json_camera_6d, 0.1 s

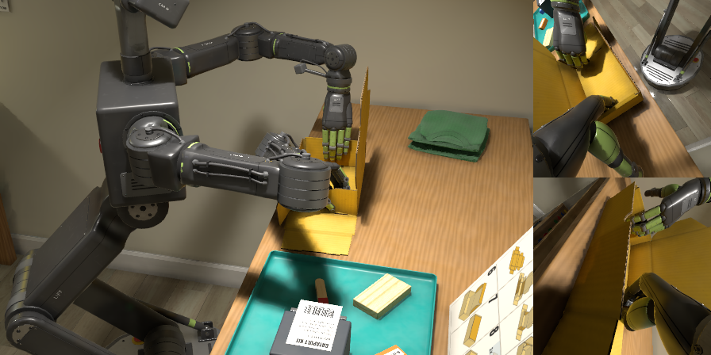R 157 64 1614, 48 86 17, 56 -45 70, 0, tips 15 39 124, 20 50 125, 5 53 124, -12 56 121, -27 57 109. L 171 -108 1825, 7 57 82, 14 -82 56, 96, tips 15 16 120, 21 -110 122, 4 -111 123, -12 -111 119, -28 -108 100. Base. Camera 1732, -2 -86 -50
{"right": {"position": [0.157, 0.064, 1.614], "rotation": [-0.676, 0.239, 0.697, 0.557, -0.454, 0.695], "gripper": 0.000, "thumb": [0.015, 0.039, 0.124], "index": [0.020, 0.050, 0.125], "middle": [0.005, 0.053, 0.124], "ring": [-0.012, 0.056, 0.121], "little": [-0.027, 0.057, 0.109]}, "left": {"position": [0.171, -0.108, 1.825], "rotation": [-0.988, -0.073, 0.136, 0.137, -0.817, 0.560], "gripper": 0.096, "thumb": [0.015, 0.016, 0.120], "index": [0.021, -0.110, 0.122], "middle": [0.004, -0.111, 0.123], "ring": [-0.012, -0.111, 0.119], "little": [-0.028, -0.108, 0.100]}, "base": [0.000, 0.000, 0.000]}

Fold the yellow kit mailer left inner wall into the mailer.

{"right": {"position": [0.157, 0.071, 1.616], "rotation": [-0.680, 0.233, 0.696, 0.562, -0.445, 0.698], "gripper": 0.000, "thumb": [0.022, 0.067, 0.110], "index": [0.019, 0.032, 0.116], "middle": [0.005, 0.046, 0.120], "ring": [-0.012, 0.053, 0.120], "little": [-0.027, 0.056, 0.109]}, "left": {"position": [0.173, -0.107, 1.829], "rotation": [-0.988, -0.075, 0.135, 0.137, -0.827, 0.545], "gripper": 0.096, "thumb": [0.015, 0.017, 0.120], "index": [0.021, -0.108, 0.123], "middle": [0.004, -0.105, 0.124], "ring": [-0.012, -0.111, 0.119], "little": [-0.028, -0.108, 0.100]}, "base": [0.000, 0.000, 0.000]}
